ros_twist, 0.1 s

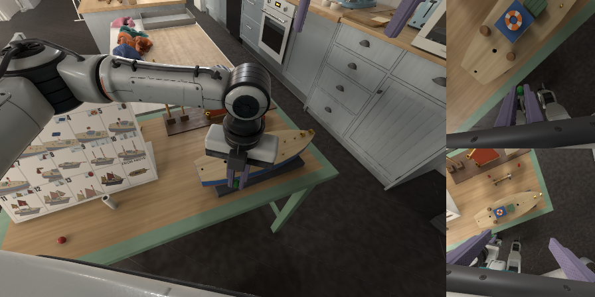R 501 -121 474, 0 0 -100, 0 -100 0, 128. L 373 16 164, 0 0 -100, -10 -100 0, 15. Base. Head 9 51. Camera 145 13 572, 62 10 -77, 16 -99 0

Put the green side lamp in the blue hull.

right_twist: {linear: {x: 0.000, y: 0.000, z: 0.000}, angular: {x: 0.00, y: 0.00, z: 0.00}}
right_gripper: {position: 0.128}
left_twist: {linear: {x: 0.009, y: -0.231, z: -0.005}, angular: {x: 0.00, y: 0.01, z: 0.21}}
left_gripper: {position: 0.011}
cmd_vel: {linear: {x: 0.000, y: 0.000}, angular: {z: 0.00}}
head: {pan: 0.00, tilt: 0.00}
